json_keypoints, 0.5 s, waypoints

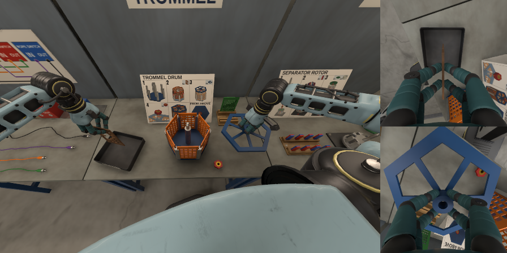R 336 -385 195, 1 0 -100, -20 98 0, 12, tips 19 -15 129, 19 13 130, -19 12 130, -19 -15 130. L 521 238 241, 0 0 -100, 83 -56 0, 0, tips 19 6 131, 19 -8 130, -19 -8 130, -19 6 130. Base. Camera 121 -25 694, 52 -18 -83, -33 -94 0
{"right": {"points": [334.9, -384.9, 315.0, 338.8, -400.6, 195.0, 332.4, -369.1, 195.0], "thumb": [19.3, -15.2, 129.5], "index": [18.6, 13.2, 130.2], "middle": [-18.6, 12.4, 129.8], "ring": [-18.6, -14.6, 130.4]}, "left": {"points": [520.7, 238.5, 361.3, 528.8, 232.8, 241.3, 512.2, 244.0, 241.3], "thumb": [18.6, 6.0, 131.0], "index": [18.6, -8.2, 130.5], "middle": [-18.6, -7.9, 130.2], "ring": [-18.6, 6.3, 130.2]}, "base": [0.0, 0.0, 0.000]}

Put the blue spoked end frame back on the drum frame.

{"right": {"points": [344.5, -366.6, 373.1, 346.8, -376.3, 253.1, 342.8, -356.7, 253.1], "thumb": [18.2, 5.7, 119.6], "index": [19.6, -21.8, 107.2], "middle": [-17.6, -18.6, 109.8], "ring": [-17.6, 19.3, 108.5]}, "left": {"points": [520.4, 238.8, 361.5, 528.6, 233.1, 241.5, 512.1, 244.3, 241.5], "thumb": [18.6, -7.9, 124.2], "index": [18.6, 16.5, 115.6], "middle": [-18.6, 14.9, 116.4], "ring": [-18.6, -14.6, 118.3]}, "base": [0.1, 0.0, 0.000]}
